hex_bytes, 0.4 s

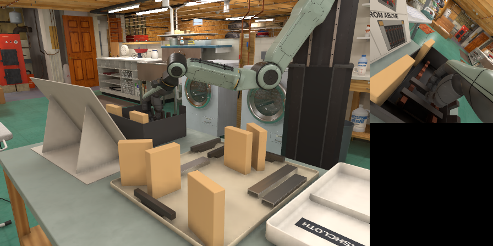R -133 302 1066, -1 100 1, -71 -1 70, 8, tips 19 44 148, 30 71 150, 9 70 150, -14 51 68. Base. Camera 370, 0 28 96, 100 2 0

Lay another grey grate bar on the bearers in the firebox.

804805845800800800FFF800800800800800800800800800800800800800800800
